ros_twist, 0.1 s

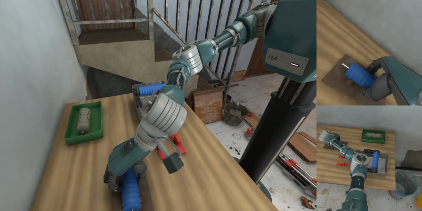R 666 144 38, 0 1 -100, 100 -1 0, 38, tips 15 21 124, 24 74 126, 6 74 125, -10 40 58, -21 40 53. Camera 646 364 432, -23 -79 -57, -96 29 -1

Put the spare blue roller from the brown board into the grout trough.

twist: {linear: {x: 0.003, y: 0.001, z: 0.098}, angular: {x: 0.00, y: 0.00, z: 0.00}}
gripper: {position: 0.024}
thumb: {thumb_x: 0.000, thumb_y: 0.000, thumb_z: 0.000}
index: {index_x: 0.000, index_y: 0.000, index_z: 0.000}
middle: {middle_x: 0.000, middle_y: 0.000, middle_z: 0.000}
ring: {ring_x: 0.000, ring_y: 0.000, ring_z: 0.000}
little: {little_x: 0.000, little_y: 0.000, little_z: 0.000}
